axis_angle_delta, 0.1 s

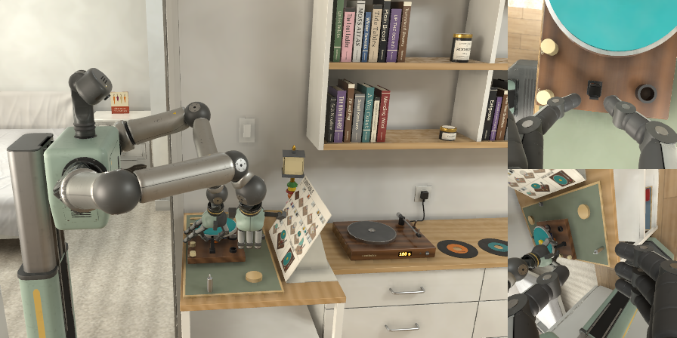R 540 -286 336, 7 61 -79, -9 -78 -61, 50, tips 0 -35 145, 23 33 147, 0 33 147, -23 33 146. L 456 142 109, -6 38 -92, 100 2 -6, 24, tips 0 22 145, 23 -98 133, 0 -20 147, -23 -102 129. Base. Camera 367 -1552 954, 13 94 -32, 99 -14 2

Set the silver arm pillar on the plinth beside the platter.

right position: -0.1 -0.1 0.0; gripper: 5.0; thumb: 0.0 0.0 0.0; index: 0.0 0.0 0.0; middle: 0.0 0.0 0.0; ring: 0.0 0.0 0.0
left position: -0.6 -5.0 0.9; rotation: -0.33 -0.28 0.90 11.8; gripper: 2.5; thumb: 0.0 0.1 0.0; index: 0.0 -0.4 -0.4; middle: 0.0 -0.1 0.0; ring: 0.0 0.0 0.1
base: 0.0 0.0 0.0
